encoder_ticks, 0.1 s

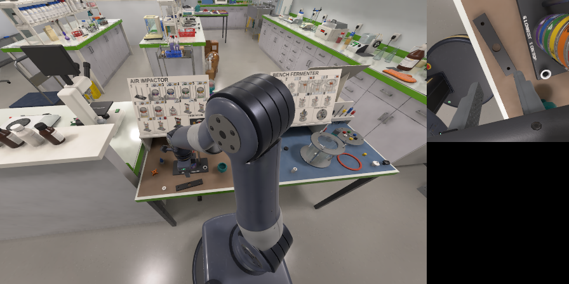R joints -37 26 102 0 51 -51, 364 226 165, 0 0 -100, 100 -4 0, 42. Torso joints 528. Base. Head -6 49. Camera 18 146 751, 65 -7 -75, -11 -99 0
1631,2349,3213,2047,2629,1469,42,528,0,0,2048,1979,2605

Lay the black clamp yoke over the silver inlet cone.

1629,2421,3237,2046,2534,1395,42,528,0,0,2048,1979,2605
